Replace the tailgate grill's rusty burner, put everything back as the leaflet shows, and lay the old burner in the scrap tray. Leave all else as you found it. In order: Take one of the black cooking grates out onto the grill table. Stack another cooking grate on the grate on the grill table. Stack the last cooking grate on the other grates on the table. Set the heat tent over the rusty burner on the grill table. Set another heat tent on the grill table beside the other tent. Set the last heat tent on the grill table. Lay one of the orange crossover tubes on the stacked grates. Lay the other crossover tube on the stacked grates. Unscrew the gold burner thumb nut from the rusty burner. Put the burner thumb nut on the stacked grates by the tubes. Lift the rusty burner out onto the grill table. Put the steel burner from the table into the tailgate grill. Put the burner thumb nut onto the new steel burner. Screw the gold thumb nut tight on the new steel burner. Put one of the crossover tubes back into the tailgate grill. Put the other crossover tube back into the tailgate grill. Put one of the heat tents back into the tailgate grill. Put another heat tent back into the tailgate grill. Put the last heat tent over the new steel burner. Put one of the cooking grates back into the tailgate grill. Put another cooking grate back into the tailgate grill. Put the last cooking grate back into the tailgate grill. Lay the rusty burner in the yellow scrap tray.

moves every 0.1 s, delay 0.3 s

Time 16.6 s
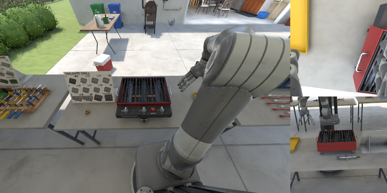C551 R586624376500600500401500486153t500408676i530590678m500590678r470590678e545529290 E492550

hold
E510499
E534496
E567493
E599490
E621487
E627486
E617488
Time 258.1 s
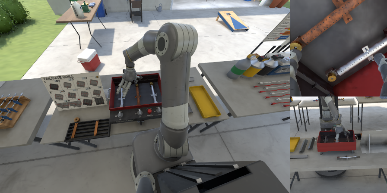C556 R468661384487598487446482418145t500415676i530625657m500583678r470624657e523539322 E485555

R508499508506512504500t500508499i500501499m500493498r500501499
R507499507506511504500t500509500m500491499
R507499506506511503500t500508500m500489500
R507500507506512503500t500507500m500488500
R508504507506512503500t500507500i500503497m500488500
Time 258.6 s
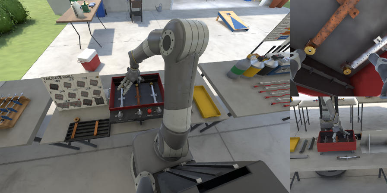C556 R472660389479598502430487430123t500424676i530620661m500570678r470624658e525535315 E485555

R508507508506512503500t500507500m500488500
R508509508506512503500t500508500m500488500
R508509508506511503500t500509500m500488500
R508509509506511503500t500509500m500488500
R508509509506512503500t500510500m500488500
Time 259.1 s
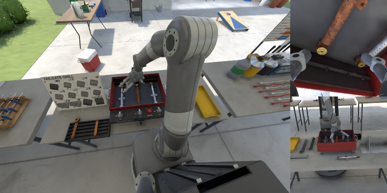C556 R476662394476595518416489447097t500434676i530622660m500554678r470623659e526533312 E485555

R508509508506512503500t500509500m500488500
R507508508506511503500t500509500m500495500
R504508506504508502500t500511500m500495500
R500507504502505500500t500511500m500495500
R498508503501504499500t500512500
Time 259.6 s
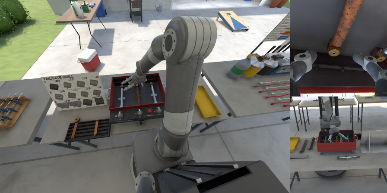C556 R481667399477591534407489466067t500446676i530621660m500536678r470623659e525533312 E485555

R497508503500504500500t500512500m500496500
R498508503500504500500t500509499
R499506503500503500500t500511497i500501499m500482495r500499500
R498504502t500504500i500503497m500499500r500502498
Rt500507499i500503497m500491498r500502498
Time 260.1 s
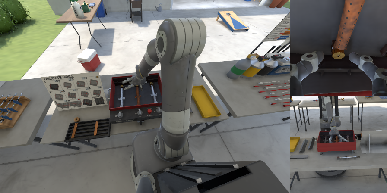C556 R481671401480590538404488476046t500461676i530621660m500531678r470623659e519534314 E485555

Rt500501501i500505496m500509502r500503497
Rm500506501r500505496
Rt500500501m500506502
R500500499500501500500m500502501r500503497
R500500499500502500500t500504500m500496500r500503497
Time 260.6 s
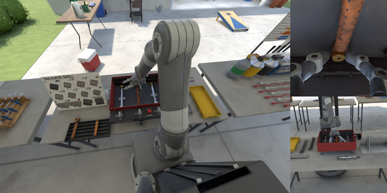C556 R480672402480590538403489477033t500469675i530622660m500525677r470620661e518535315 E485555

Rt500505500m500494500
Rt500505500
Rt500505500m500495500
Rt500505500m500495500
Rt500505500m500495500
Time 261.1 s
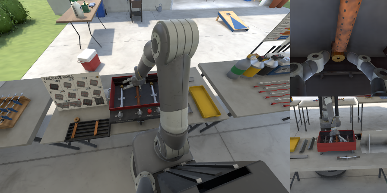C556 R480672402481590539403488479030t500472676i530625657m500525678r470620661e517535315 E485555

Rt500505500m500495500
Rt500506498i500499501m500490497
Rt500519492i500495504m500471486r500501499
Rt500530485i500493506m500455473r500497502
Rt500533482i500493506m500451468r500493505
Rt500534482i500492506m500451468r500493505
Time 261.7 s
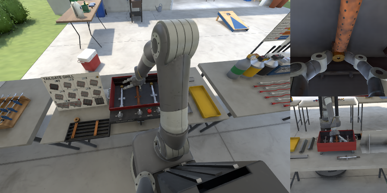C556 R480672402481590539403489479020t500477676i530625657m500520679r470620661e517535315 E485555

Rt500533483i500492506r500496503
Ri500492506r500499500
Ri500492505r500501499
Ri500492505r500501499
R500499499500494500500
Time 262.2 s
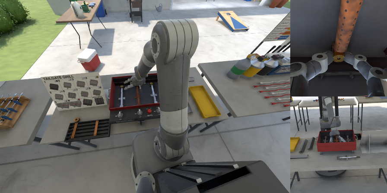C556 R480673402481590539403489479017t500479675i530613666m500519678r470607671e517535315 E485555

R501499499500488500500i500493504
R501499499500485500500
R500499499500485500500
R500499499500485500500i500496502
R501499500500485501500
